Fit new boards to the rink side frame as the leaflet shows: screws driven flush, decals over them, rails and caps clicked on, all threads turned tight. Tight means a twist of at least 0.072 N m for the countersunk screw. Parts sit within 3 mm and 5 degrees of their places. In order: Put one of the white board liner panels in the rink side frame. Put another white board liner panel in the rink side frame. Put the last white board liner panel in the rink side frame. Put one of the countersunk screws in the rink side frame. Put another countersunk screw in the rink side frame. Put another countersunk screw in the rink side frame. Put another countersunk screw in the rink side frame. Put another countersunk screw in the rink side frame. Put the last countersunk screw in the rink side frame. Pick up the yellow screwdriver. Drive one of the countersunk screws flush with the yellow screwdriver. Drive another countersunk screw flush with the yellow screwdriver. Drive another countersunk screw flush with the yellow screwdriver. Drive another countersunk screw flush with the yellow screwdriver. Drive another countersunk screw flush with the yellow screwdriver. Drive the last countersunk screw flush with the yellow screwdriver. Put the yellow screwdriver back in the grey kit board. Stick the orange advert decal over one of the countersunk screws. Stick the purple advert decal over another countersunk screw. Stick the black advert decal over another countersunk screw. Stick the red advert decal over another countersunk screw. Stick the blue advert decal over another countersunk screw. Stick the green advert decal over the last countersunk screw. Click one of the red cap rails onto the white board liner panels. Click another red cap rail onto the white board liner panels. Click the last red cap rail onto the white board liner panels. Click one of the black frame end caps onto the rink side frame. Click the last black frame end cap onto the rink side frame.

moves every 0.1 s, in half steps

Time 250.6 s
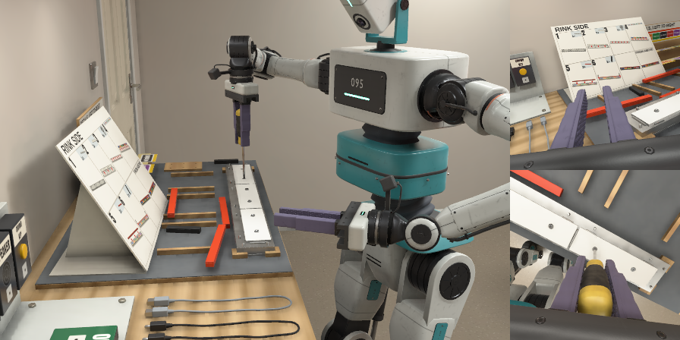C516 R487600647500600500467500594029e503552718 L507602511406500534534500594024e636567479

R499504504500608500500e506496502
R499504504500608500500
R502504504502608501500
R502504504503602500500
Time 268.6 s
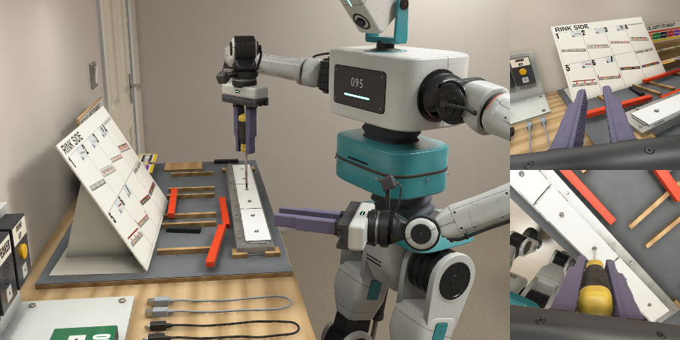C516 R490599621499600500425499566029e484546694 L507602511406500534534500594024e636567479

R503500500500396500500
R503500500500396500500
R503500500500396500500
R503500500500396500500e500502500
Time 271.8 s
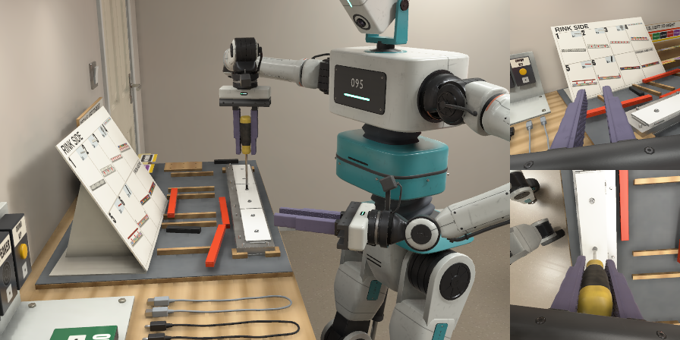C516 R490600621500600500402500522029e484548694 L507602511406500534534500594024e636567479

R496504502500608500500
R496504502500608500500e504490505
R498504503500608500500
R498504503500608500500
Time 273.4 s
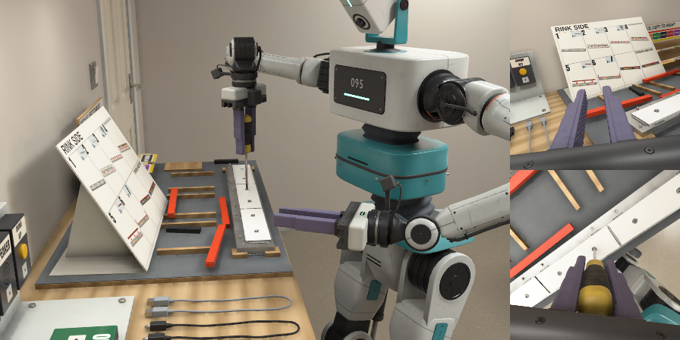C516 R489599622500600500560500580029e485545696 L507602511406500534534500594024e636567479

R498496496500412500500
R498500496500398500500e498498496
R501500496500396500500
R501498496500396500500
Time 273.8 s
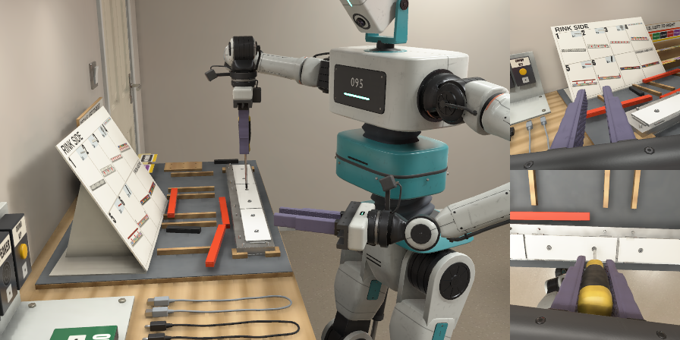C516 R489599622500600500493500600029e485545695 L507602511406500534534500594024e636567479

R501500496500396500500
R501500498500396500500
R502500497500396500500
R504500498500396500500
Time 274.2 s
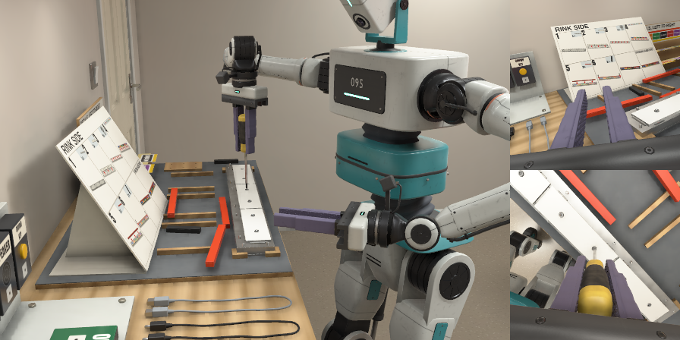C516 R490599621500600500424500566029e484547694 L507602511406500534534500594024e636567479

R504500498500396500500e498504499
R503500500500396500500
R503500500500396500500
R504500501500396500500
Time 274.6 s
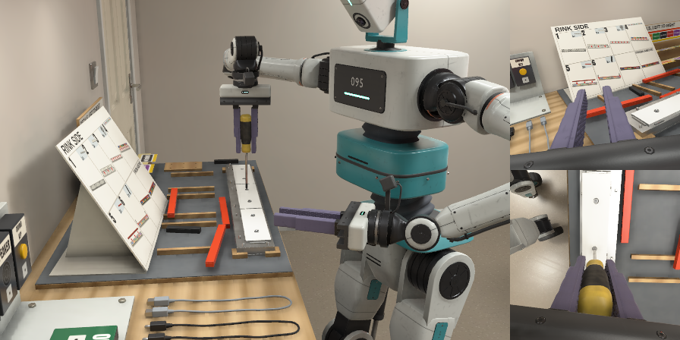C516 R490599621500600500400500493029e483549694 L507602511406500534534500594024e636567480

R504500501500396500500
R503498502500396500500e502500501
R503498502501396498500
R503500502500396500500
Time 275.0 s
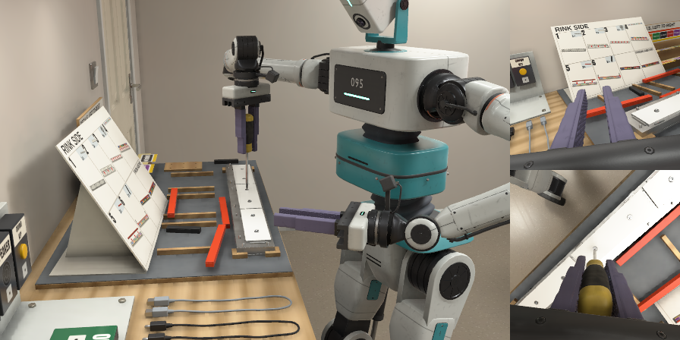C516 R491599621500600500427499431029e483550694 L507602511406500534534500594024e636567479

R500500503500396500500
R501500506500396500500
R500500503500396500500
R500500503502396501500e500500500
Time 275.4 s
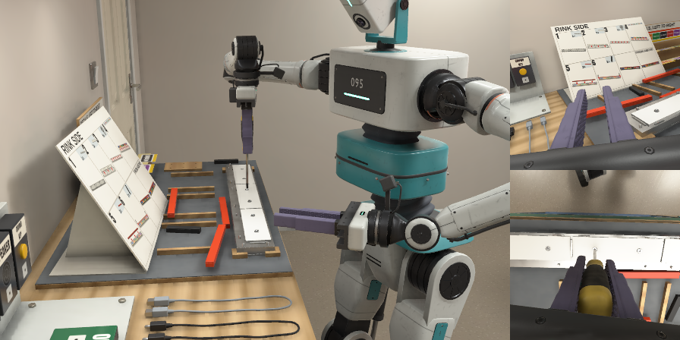C516 R491599622500600499507499400029e484553694 L507602511406500534534500594024e636567479

R499500504502396501500
R498498503500396500500
R498500503500402500500e503492502
R498506503500438500500
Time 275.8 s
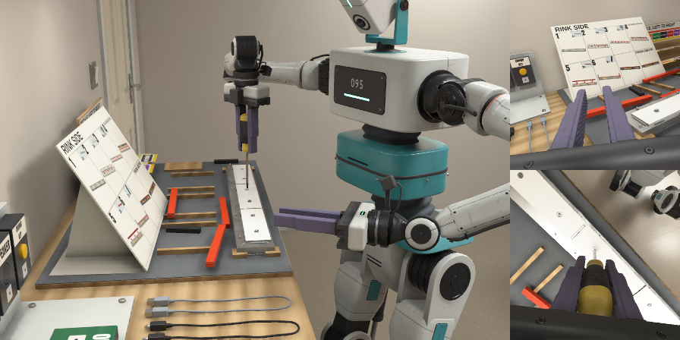C516 R491599623500600500574500433029e484552695 L507602511406500534534500594024e636567479

R500508500500486500500
R501508498500542500500
R504506498500584500500e501490498
R502504497500602500500
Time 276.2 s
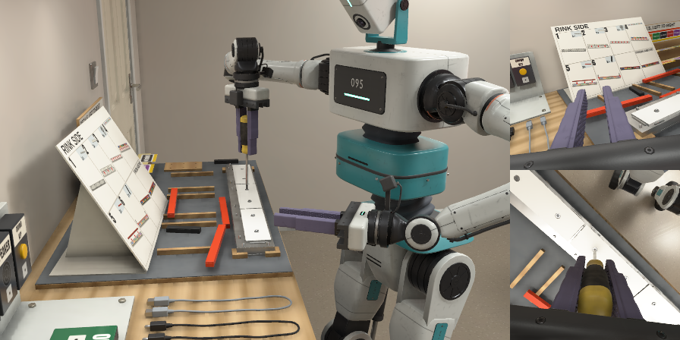C516 R491600622500600500557500418029e484551695 L507602511406500534534500594024e636567479

R502504497501606498500
R500504497500608497500
R500504497498608499500
R500504497500608500500e500492500
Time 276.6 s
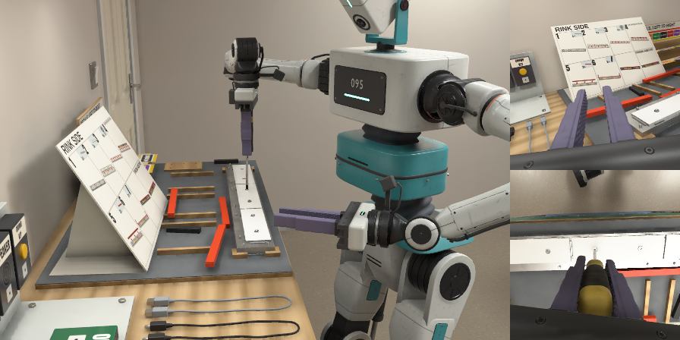C516 R491600622500600500481500402029e484550695 L507602511406500534534500594024e636567479

R500504497500608500500
R498504496500608500500
R497504498500608500500
R497504498500608500500e500492503
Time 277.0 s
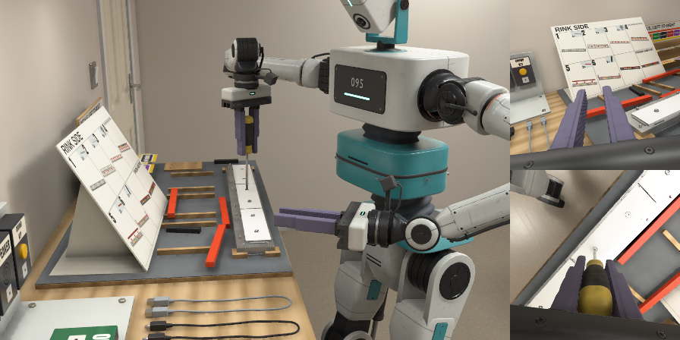C516 R491600621500600500416500445029e484549694 L507602511406500534534500594024e636567479

R496504499500608500500
R496504499500608500500
R496504499500606500500
R496504502500606500500e504492505
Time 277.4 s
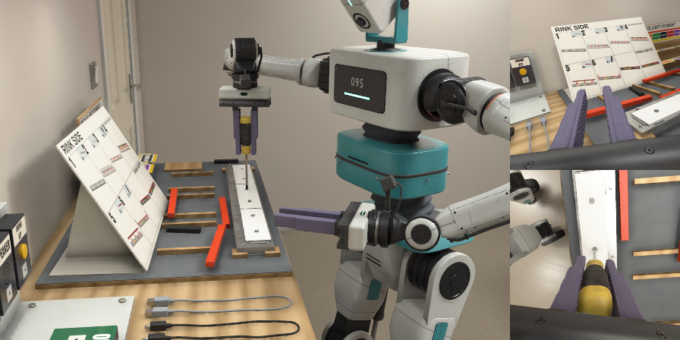C516 R490600621500600500402500522029e484547694 L507602511406500534534500594024e636567479

R496504502499608502500
R498504503499608502500
R498504503500608500500
R498504503500608500500e504490505
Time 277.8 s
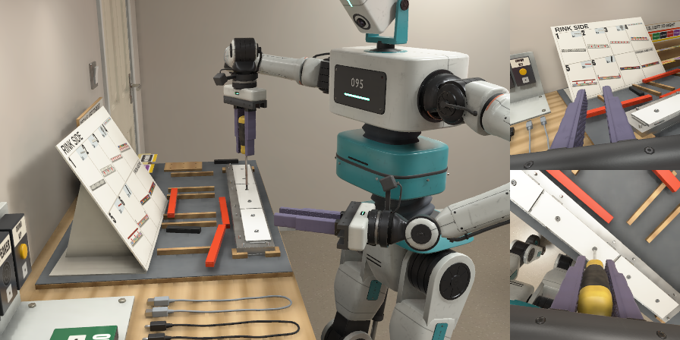C516 R489600621500600500448500585029e485546695 L507602511406500534534500594024e636567479

R498504503500608500500
R499504504500608500500
R499504504500608500500
R499504504500608500500
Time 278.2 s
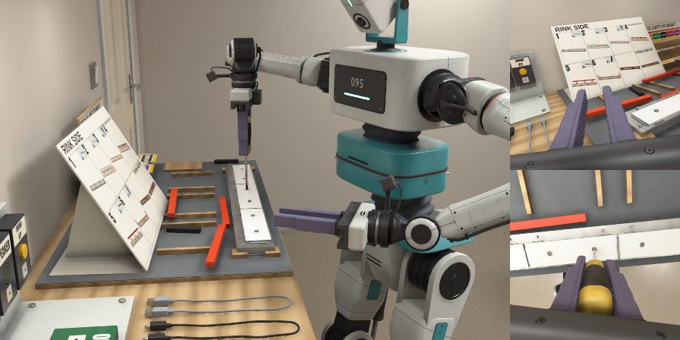C516 R489600622500600500526500597029e485544696 L507602511406500534534500594024e636567479

R500504503500600500500
R500504503500562500500e503494502
R500504500500524500500
R500504500
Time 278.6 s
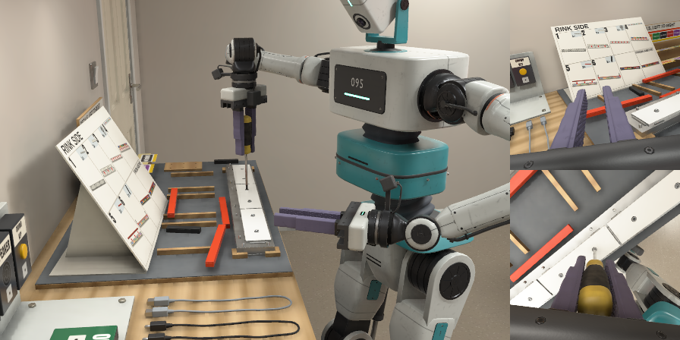C516 R489600622500600500567500574029e486543697 L507602511406500534534500594024e636567479

hold
R499504502500498500500
R500498500500488500500
R500492500500472500500
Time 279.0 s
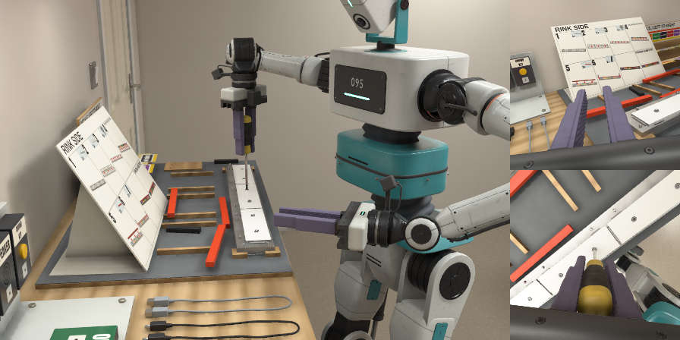C516 R489600622500600500565500576029e486543697 L507602511406500534534500594024e636567479

R498492499502442501500
R498496496500412500500
R498500496500398500500e498500496
R500500497500396500500
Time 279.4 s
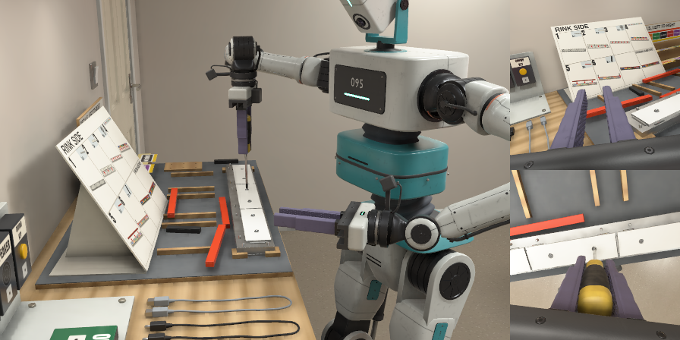C516 R489599622500600500512500599029e485544696 L507602511406500534534500594024e636567479

R501498496500396500500
R501500496500396500500
R501500496500396500500
R504500498500396500500
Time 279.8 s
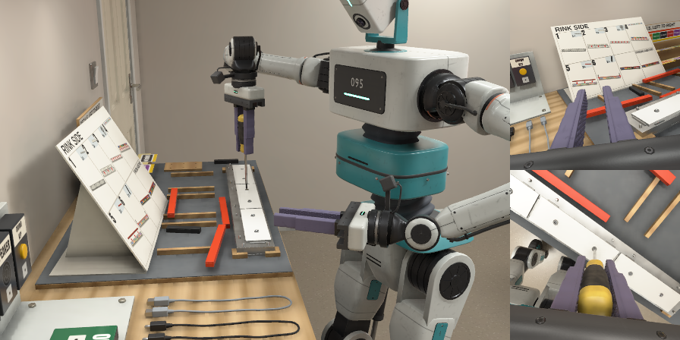C516 R489599621500600500439500579029e484545695 L507602511406500534534500594024e636567479

R504500498500396500500e498504499
R504500498500396500500
R504498498500396500500
R504500501500396500500
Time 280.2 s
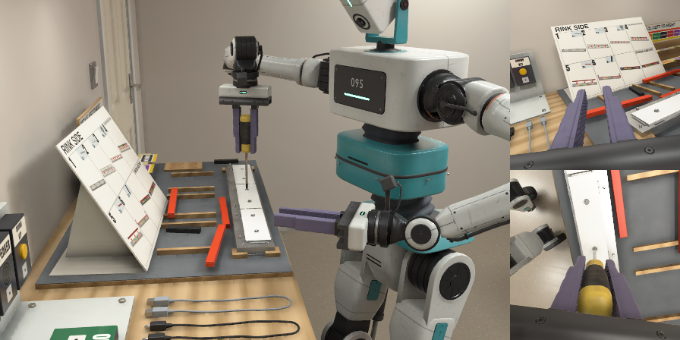C516 R490599621500600500401500513029e484547694 L507602511406500534534500594024e636567479

R504500501500396500500e500504500
R502500501500396500500
R502500501500396500500
R503500502500396500500
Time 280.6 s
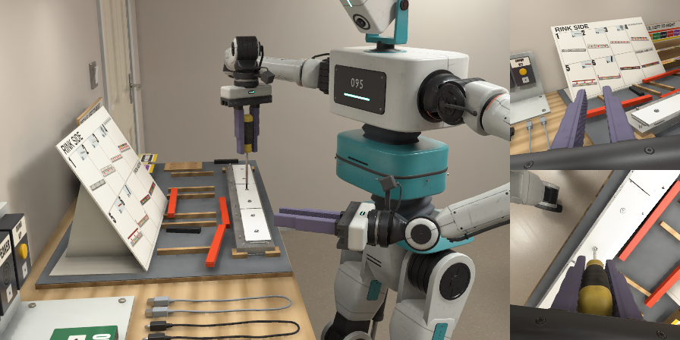C516 R491599621500600500415499447029e484549694 L507602511406500534534500594024e636567479

R502500504500396500500e502502501
R502500504500396500500
R502500504500396500500
R499500504502396501500
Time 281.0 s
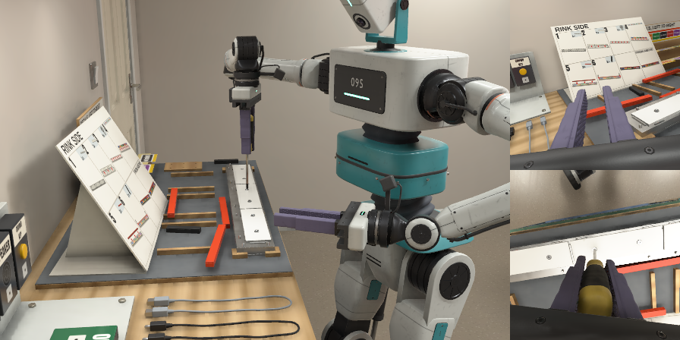C516 R491599622500600499487499401029e484550695 L507602511406500534534500594024e636567479

R499498504502396501500
R500498503500396500500
R498500503500394500500e502502501
R498502503502402501500
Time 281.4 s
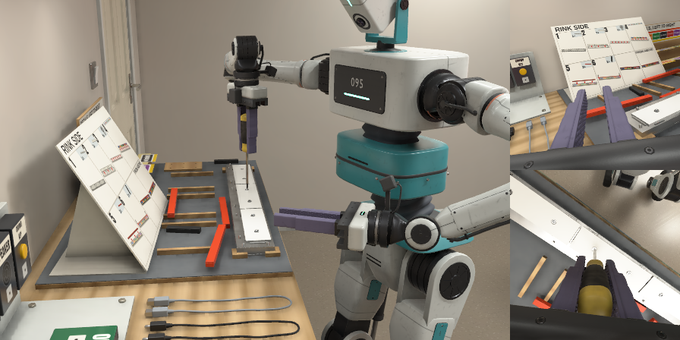C516 R491599622500600499561499421029e484552695 L507602511406500534534500594024e636567479

R499506502502440501500
R500508500500486500500
R501508498500540500500
R503506500500584500500
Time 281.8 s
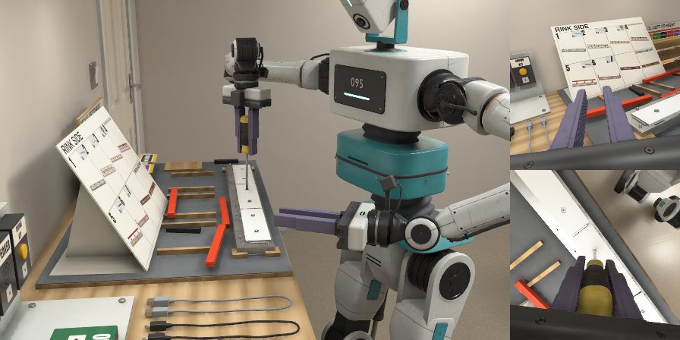C516 R491600622500600500571500430029e484552695 L507602511406500534534500594024e636567479

R502504497500604500500
R502504497500608497500e502488501
R500504497500608497500
R500504497500608500500
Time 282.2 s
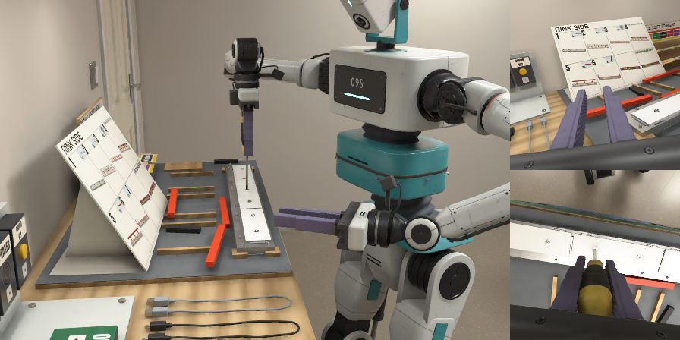C516 R491600622500600500511500401029e484550695 L507602511406500534534500594024e636567479

R501504496500608500500
R500504497500608500500
R498504496498608499500
R497504498498608499500e502494501
